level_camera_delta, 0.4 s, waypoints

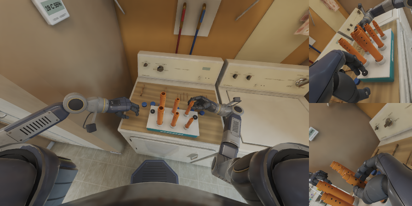R 210 483 320, -94 -3 -35, -35 2 94, 13, tips 15 33 124, 23 61 125, 7 62 124, -11 42 56, -22 42 51. L -116 464 250, 26 96 9, -91 27 -33, 35, tips 15 -22 125, 24 -72 126, 7 -72 126, -10 -40 66, -21 -39 60. Base. Head 0 55. Camera 1565, 0 82 57, 100 0 0

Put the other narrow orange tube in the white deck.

R500511500500500500487t502521492i498489496m499490496r500500500l500500500 L500499500500500500501t499501500i500499500m500500500r500500500l500499499 B500500500 E499500
